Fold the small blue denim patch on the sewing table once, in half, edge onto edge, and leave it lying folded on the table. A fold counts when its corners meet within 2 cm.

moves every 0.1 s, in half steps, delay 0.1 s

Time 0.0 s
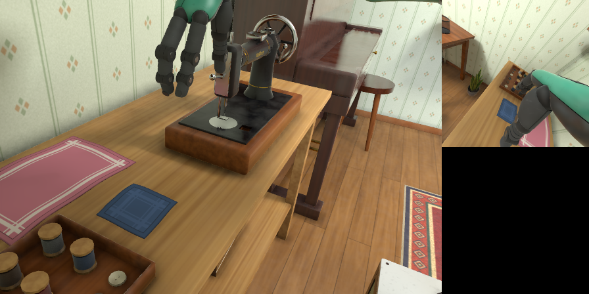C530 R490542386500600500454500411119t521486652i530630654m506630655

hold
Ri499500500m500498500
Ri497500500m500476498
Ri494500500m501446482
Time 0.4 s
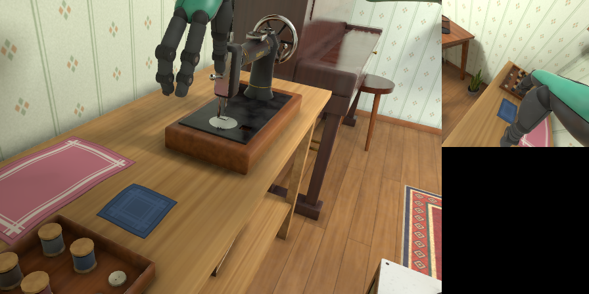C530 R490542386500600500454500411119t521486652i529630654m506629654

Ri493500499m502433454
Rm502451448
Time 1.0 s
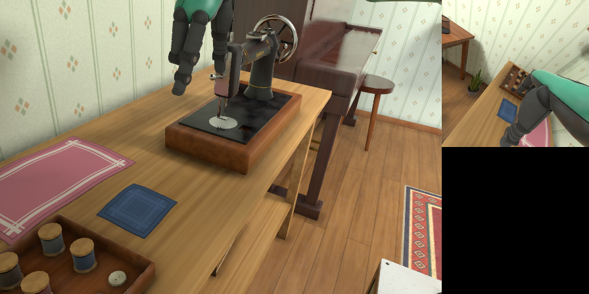C530 R490542386500600500454500411083t521486652i522625654m508555598

R497504495500510500500t500506501i499494500
R489510489500524500500t500511501i500489500m500500498
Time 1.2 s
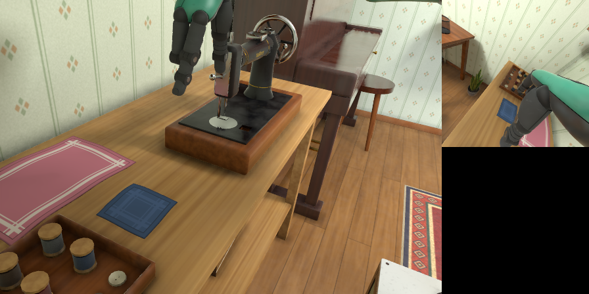C530 R490542386500600500453500412082t521486652i522623655m509554594

R484518482500532500500t500513501i500491499
R479522478500536500500t500513500
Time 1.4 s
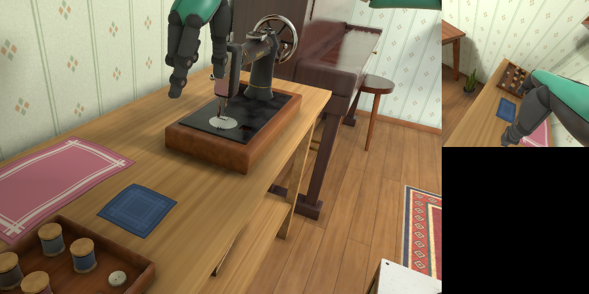C530 R488543384500600500443500418069t522494653i521615656m509554593

R477526477502536501500t500512500i500495499
R476530476500536503500t500513500i500490500
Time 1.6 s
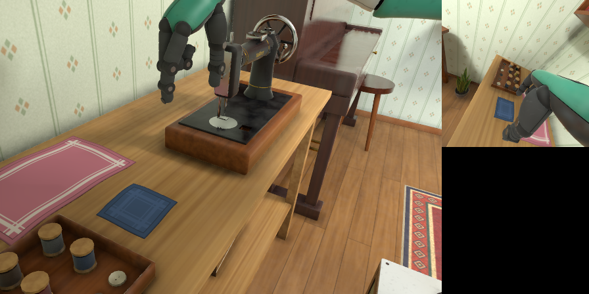C530 R486546382501600500432500426060t522502653i522611655m509554593

R476530476500536503500t500513500i500487500
R477532477500536503500t500511500i500488500
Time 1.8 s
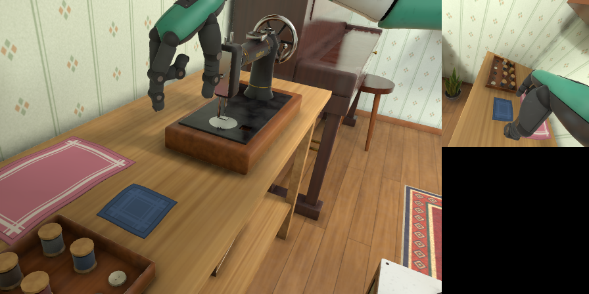C530 R483550379501600500423500437049t522510653i522605655m509554593

R479532478500536503500t500510500i500488500
R480534480500534500500t500509500i501488500
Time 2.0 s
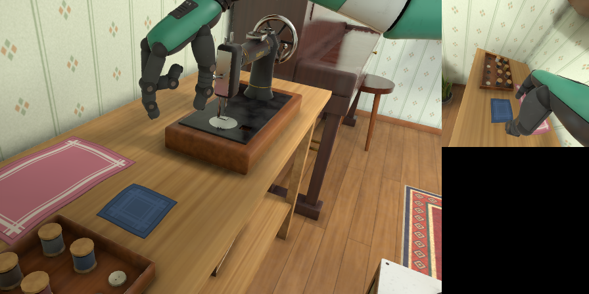C530 R481553377500600500415500448039t522517653i522597655m509554593

R480536480502534501500t500509500i501488500
R482536481500536503500t500509500i501488500
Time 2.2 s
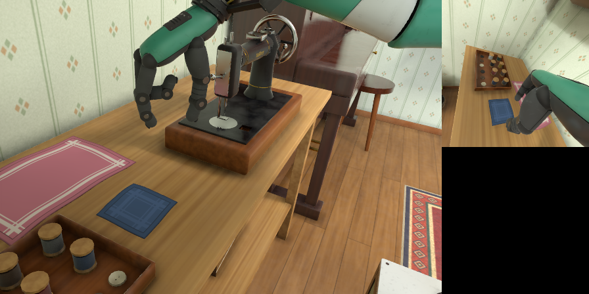C530 R479557374501600500409501460029t522522653i522590655m509554593

R484536482500536503500t500509500i501488500
R484538485502536501500t500510500i501489500
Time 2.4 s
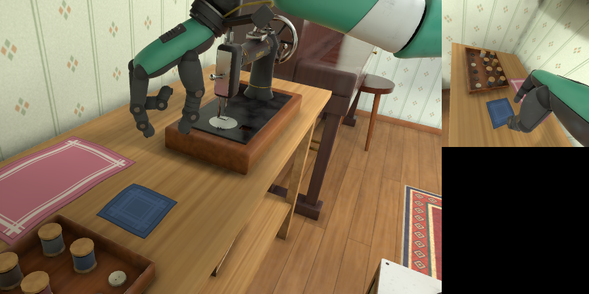C530 R477561372500600499404500473021t521527653i523583655m509554593

R487540484502536501500t500510500i501495500
R488542486502536501500t500511500i501496500
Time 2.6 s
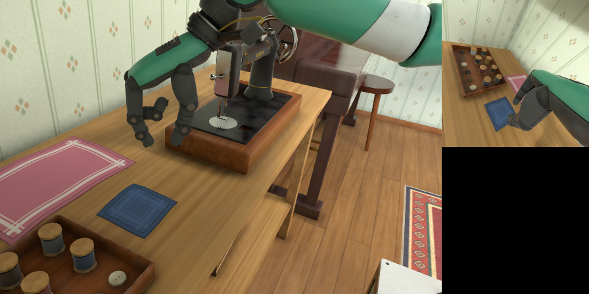C530 R475565371500600499401500486011t522533653i524576655m509554593

R487542487502536501500t500502499i501495499
R489542489502534501500t501512496i502483495m500500497
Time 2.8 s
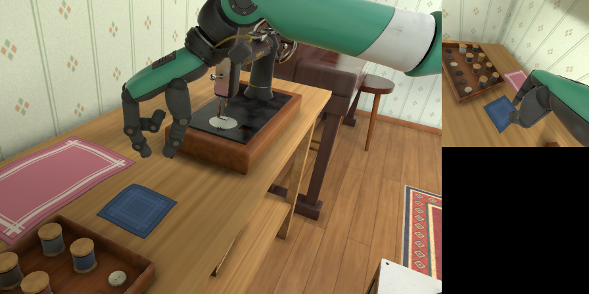C530 R473570369500600499400500500004t522539653i524574655m509554593

R492542491502534501500t500503500i499500500m499500500
R492544491502536501500t501509498i501495498m500500499
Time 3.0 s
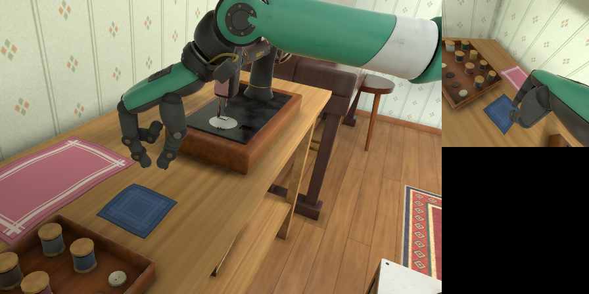C530 R472575368500600499401500513000t522543651i525565652m509554591

R493538492502536501500t501515495i502489495m500500497
R497528495502536501500t499498501i499505501m500500501
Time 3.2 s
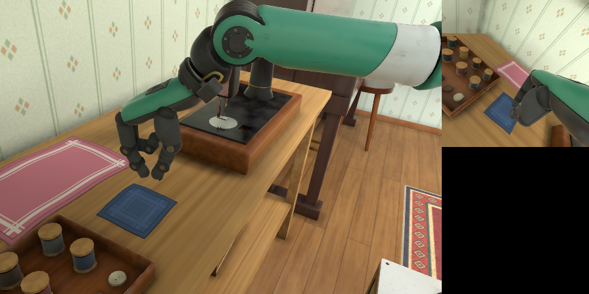C530 R471580367500600499404500527000t522547651i525567653m508554592

R498516499502526501500t500501500i500500501m500500501
R498506499502510501500t499495503i498508503m500500503
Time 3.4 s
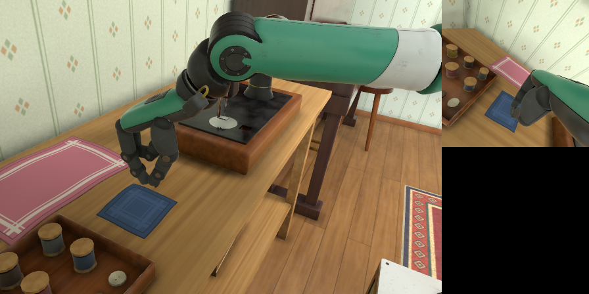C530 R471583367500600499408500539000t522547651i525567653m508554591

Rt500501500i500500501m500500501
Rt499496501i499505501
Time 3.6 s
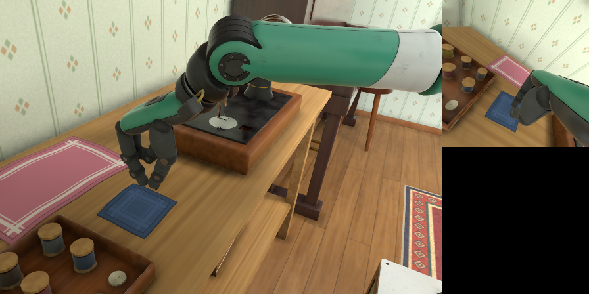C530 R471583367499600500409500541000t522546652i524569654m508554592

hold
R500512500t500497501
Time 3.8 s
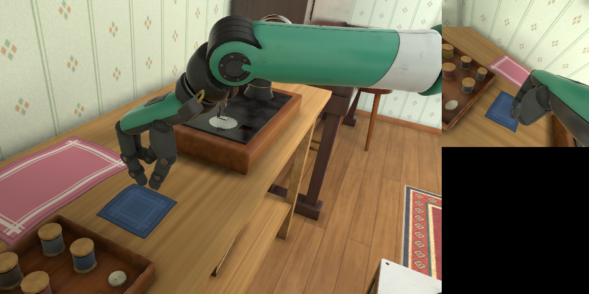C530 R471583367499600500409499541000t521545652i524571655m508554593

R500530503
R499542504
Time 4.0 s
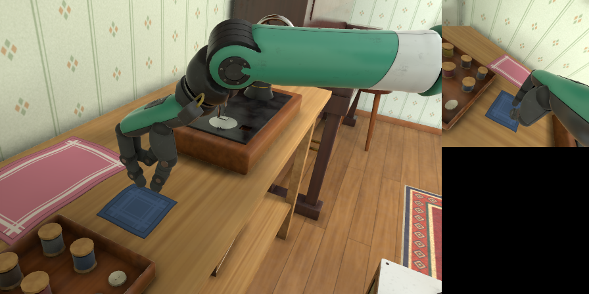C530 R471585367499600500409499541000t521543653i524573655m508554593

R499546504
R500544503
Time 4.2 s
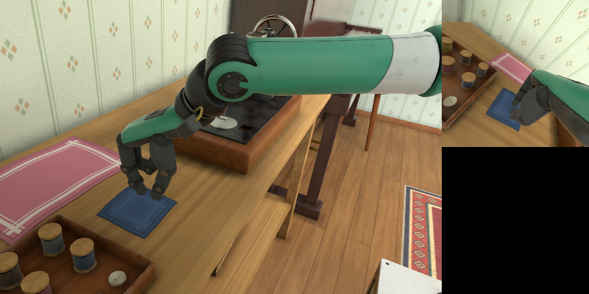C530 R471590367500600500409500541000t521543653i524573655m508554593

R502544501
R502534501
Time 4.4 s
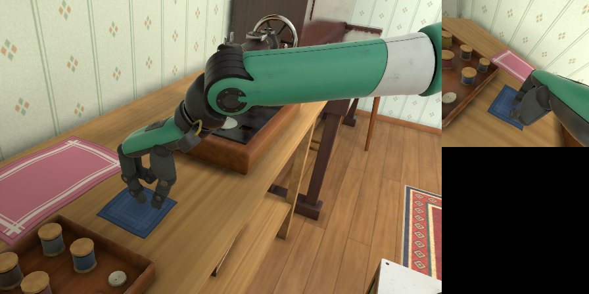C530 R471595368500600500409500541000t521543653i524573655m508554593

R500516500
R500508500
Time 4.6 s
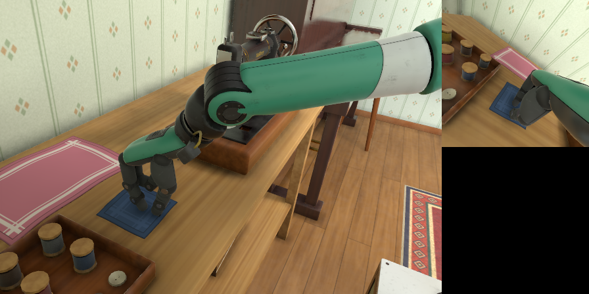C530 R471598368500600500409499541000t521543653i524573655m508554593

R500508500501500498500
hold
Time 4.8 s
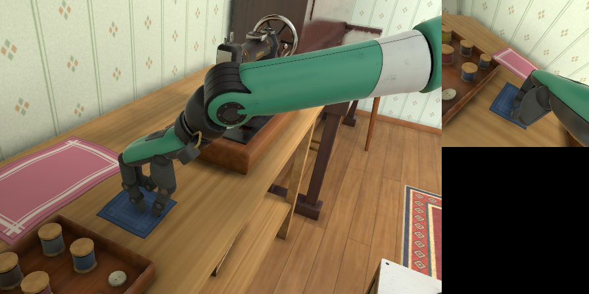C530 R470598368499600500409499541001t521542653i524572655m508554593

Ri500501501
Rt501502500
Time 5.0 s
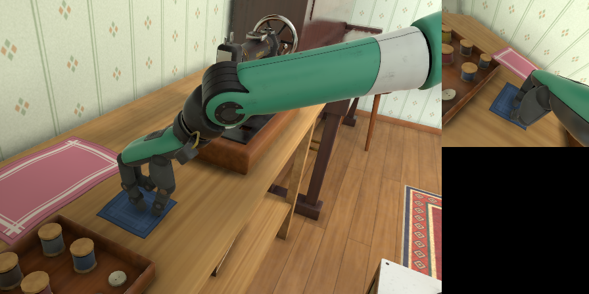C530 R470598368500600500409500541001t521542654i524572655m508554593

hold
Rt501502499i500502500
Rt501503499i500503500
Ri499503500
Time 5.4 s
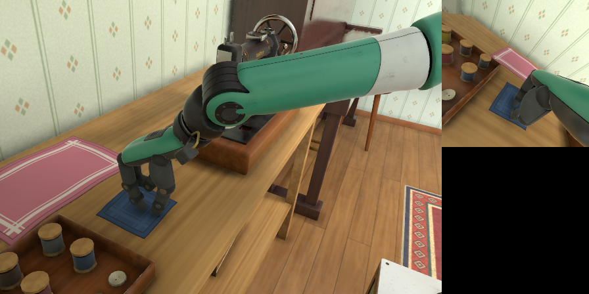C530 R470598368500600500409500541000t521542653i524572655m508554593

R524508499500502500500
R558506497500504500500i499503501
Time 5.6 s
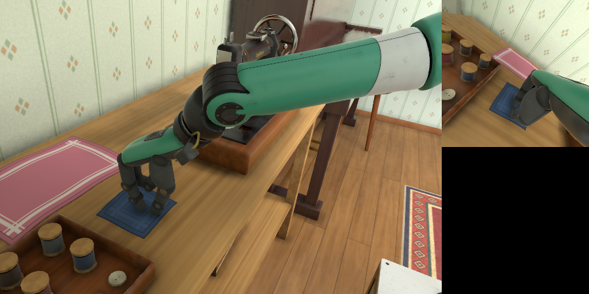C530 R471598368500600500409499541000t522544653i524573655m508554593

R582508496500504500500t500499500
R585508496498506499500
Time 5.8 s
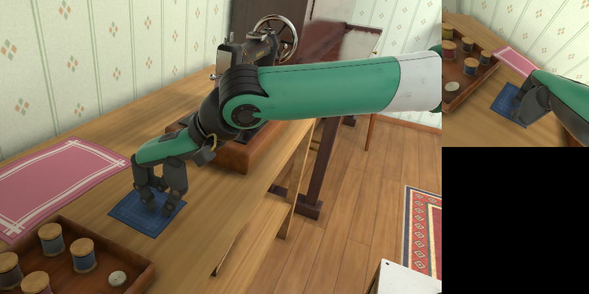C530 R478598367499600500410499543000t522545653i524575655m508554593

R585508496500506497500i500499500
R585508496501504496500i500498500
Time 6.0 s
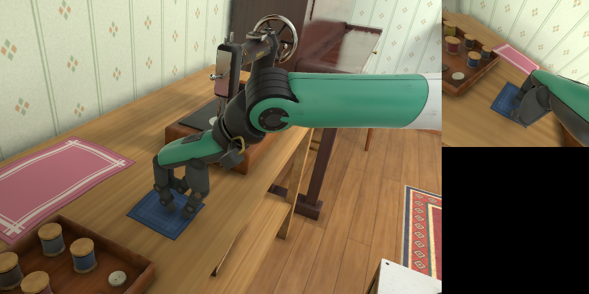C530 R487598367498600500411498545001t522544653i523576656m508554593

R568508498496504486500i500497499
R543506501488502473500
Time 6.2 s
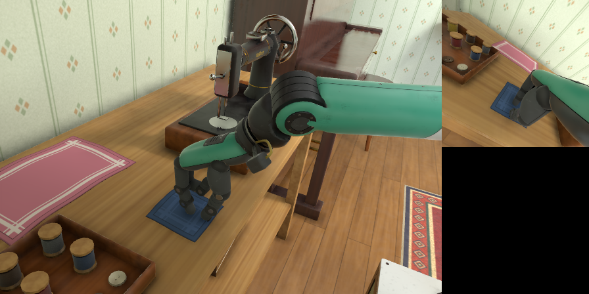C530 R495598367499600500411499546001t522543653i523576656m508554593

R523506500488500473500i501496499
hold
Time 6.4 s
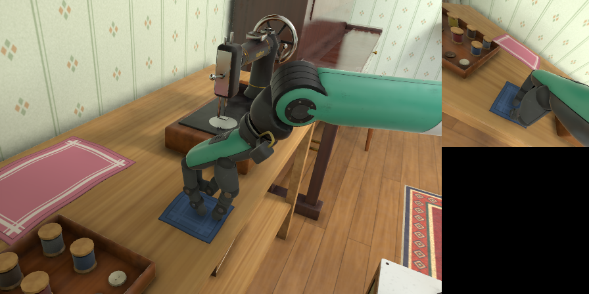C530 R499598367508600495412509547000t522543653i524574655m508554593

R507506498498500493500i500498500
hold
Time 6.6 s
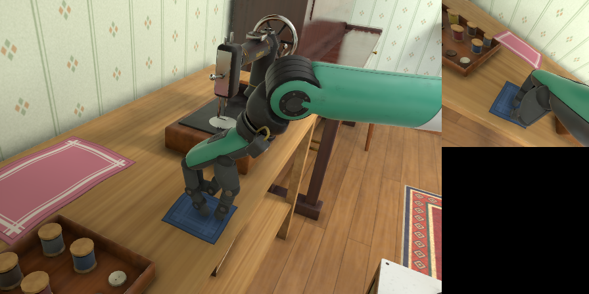C530 R499598367511599494412512547000t522544653i524573655m508554593

Rt500498501i499500500
R513506493t500493501i499507500
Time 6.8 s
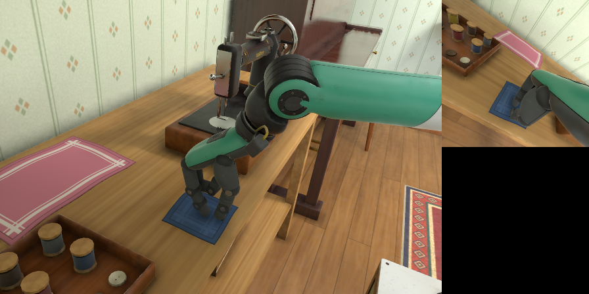C530 R499598367511599494413513547000t522543653i524572655m508554593

R524504486t500489500i498513499
R530504481i498514499
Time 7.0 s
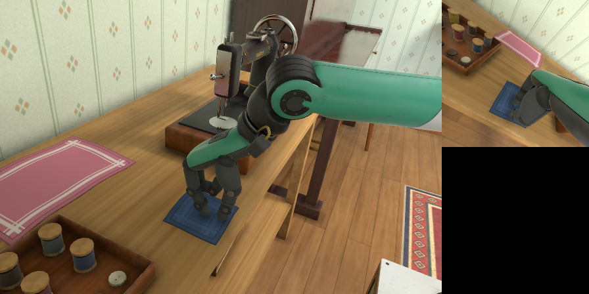C530 R501598366511599494413513547005t521540654i524576655m508554593

R532504479i499511499
R533508480505498507500i499506500
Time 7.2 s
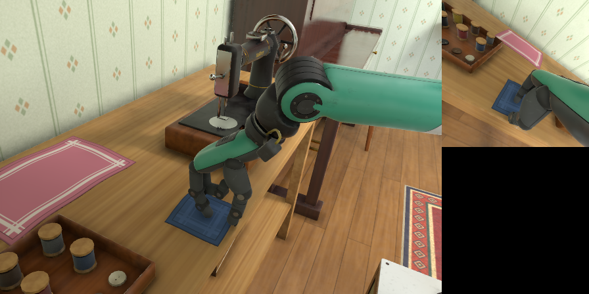C530 R504598364511599494413513547016t521533653i522586654m508554593

R532510482510498520500
R532512482513498528500i500499500
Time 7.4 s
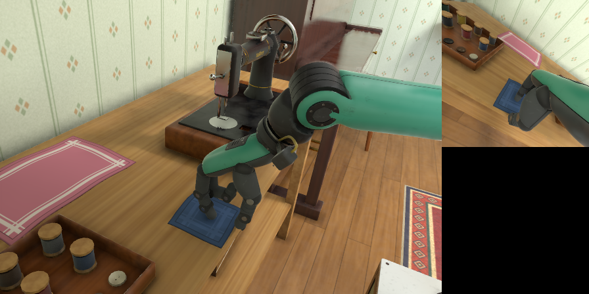C530 R507598362506600497412507546019t521532653i522590654m508554593

R525514484517498531500i500497500
R521514486517498531500i500496500
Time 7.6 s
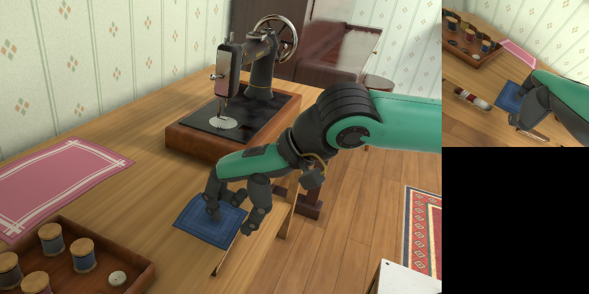C530 R509599360494600502411494546019t521532653i522590654m508554593

R520514488515498532500i500496500
R519514489517498534500i500495500
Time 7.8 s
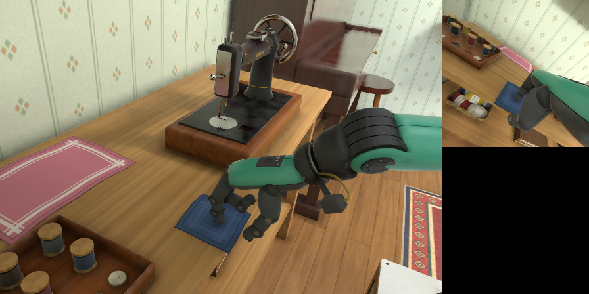C530 R510600359482598509413480545019t521532653i522588654m508554593

R517514491517498534500i500495500
R513516493515498532500
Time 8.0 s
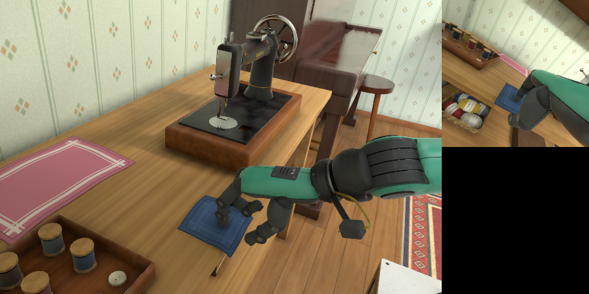C530 R512601359469594515416466542018t521532653i522587654m508554593

R512516491515496532500i500496500
R511516493517496534500i500496500
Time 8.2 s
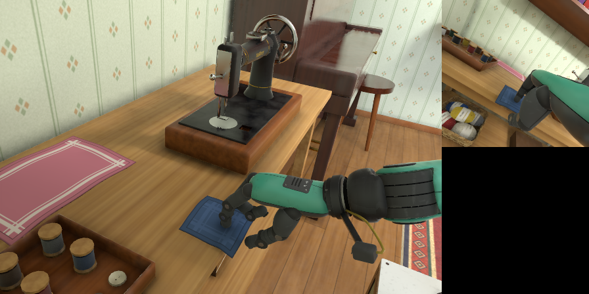C530 R512602358458588520421453539018t521532653i522586655m508554593

R509518495517498534500i500495500
R507518498515498532500i501495500
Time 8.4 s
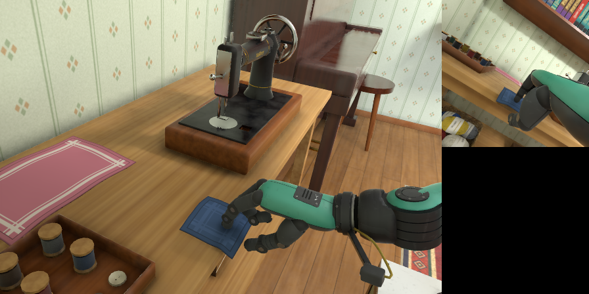C530 R513603358447581525427441535018t521532653i522586655m508554593

R506518499515498532500i501494499
R504514498511498524500i501493499
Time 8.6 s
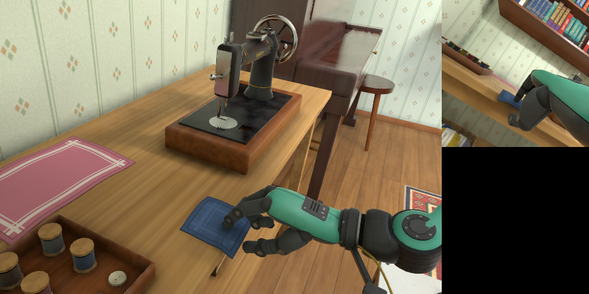C530 R513604358437572529435430530018t521532653i522587656m508554593

R502508497505498509500
hold
